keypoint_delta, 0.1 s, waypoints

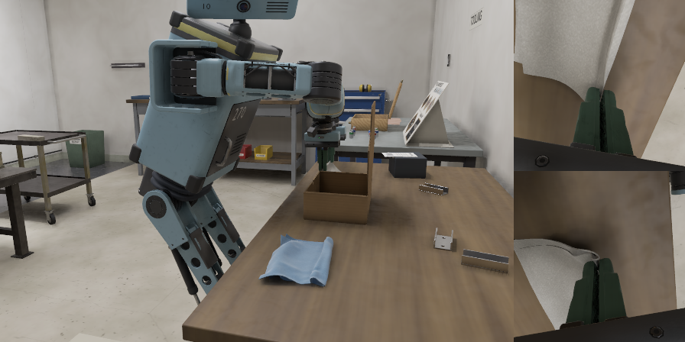R 218 316 1379, 3 100 -1, -95 3 31, 3. L 270 319 1537, 3 100 -1, -95 4 31, 2. Base. Camera 378, 0 23 97, 100 1 0

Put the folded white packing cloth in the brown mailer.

R523426484499500498490499501 L512424485510502496518498493 B500500500
